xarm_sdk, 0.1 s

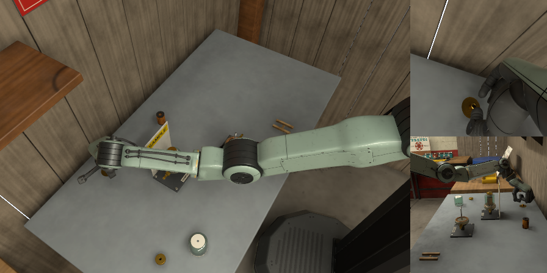R 879 74 20, 0 0 -100, 76 -65 0, 12, tips 22 34 128, 23 78 130, 8 52 90, -13 48 80. Camera 414 503 974, 16 -55 -82, -96 -27 0
arm.set_servo_cartesian([879.1, 73.9, 20.5, -180.0, 0.0, 49.8])
arm.set_gripper_position(85)
arm.move_thumb(22.2, 34.4, 128.4)
arm.move_index(23.4, 77.8, 130.4)
arm.move_middle(8.0, 52.3, 89.9)
arm.move_ring(-13.4, 48.2, 80.3)

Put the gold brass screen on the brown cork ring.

arm.set_servo_cartesian([879.2, 73.9, 15.3, -180.0, -0.1, 49.8])
arm.set_gripper_position(84)
arm.move_thumb(22.2, 35.0, 128.2)
arm.move_index(23.2, 77.2, 130.6)
arm.move_middle(7.3, 52.3, 89.5)
arm.move_ring(-13.4, 47.6, 79.8)
